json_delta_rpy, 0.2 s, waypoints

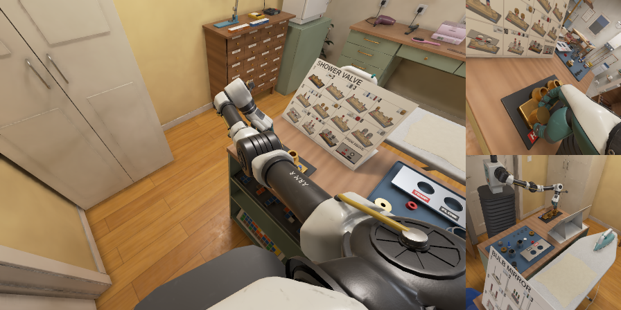R 536 -388 71, 0 0 -100, -74 -67 0, 32, tips 15 23 124, 24 70 125, 6 71 126, -10 43 56, -22 42 51. Base. Head -25 50. Camera 67 -37 643, 57 -27 -77, -42 -91 0

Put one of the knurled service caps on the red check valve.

{"arm": {"position": {"x": 0.2, "y": 0.2, "z": -0.7}, "rotation": {"roll": -0.2, "pitch": -0.4, "yaw": 13.5}, "grip": 0.51, "thumb": {"thumb_x": -0.2, "thumb_y": -8.2, "thumb_z": 0.1}, "index": {"index_x": -1.0, "index_y": 9.0, "index_z": 0.0}, "middle": {"middle_x": 0.0, "middle_y": 8.0, "middle_z": 0.0}, "ring": {"ring_x": 0.0, "ring_y": -4.0, "ring_z": 4.0}, "little": {"little_x": 0.0, "little_y": 0.0, "little_z": 3.0}}, "base": {"forward": 0.1, "left": 0.1, "turn_left": 0.0}, "head": {"pan": 0.9, "tilt": -0.2}}
